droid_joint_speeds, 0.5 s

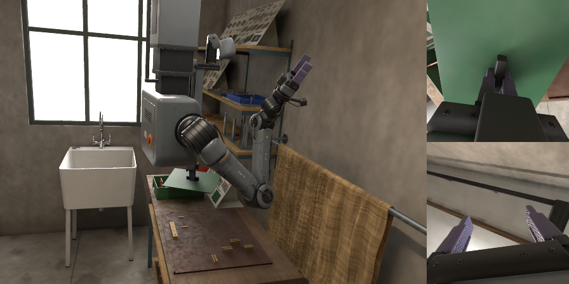R joints 42 7 -21 136 49 -5 -39, 394 -308 925, 26 -46 85, 53 80 27, 94. L joints 60 91 -99 114 -46 -26 69, 307 517 181, 16 17 -97, -58 -78 -23, 16. Torso joints 628. Base. Camera -350 -1248 914, 39 89 -25, 92 -38 8

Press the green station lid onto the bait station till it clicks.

[0.00, 0.00, 0.00, 0.00, 0.00, 0.00, 0.00, 0.00, -0.12, -0.02, 0.00, -0.76, 0.09, 0.68, 0.22, 1.00, 0.000, 0.000, 0.000, 0.000]
